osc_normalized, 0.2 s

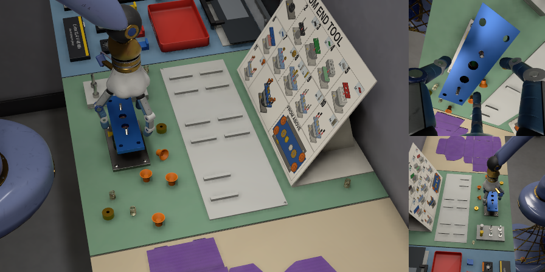R 416 53 81, -1 -1 -100, 100 -6 -1, 92, tips 0 -58 147, 45 26 147, -45 26 147. Base. Camera 231 -1067 1092, 22 69 -69, 95 -30 0

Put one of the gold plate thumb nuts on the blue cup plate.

[0.006, 0.003, 0.103, 0.000, 0.001, 0.028, 0.02, 0.000, 0.064, 0.002, -0.037, -0.020, 0.003, 0.036, -0.018, 0.003, 0.000, 0.000, 0.000]
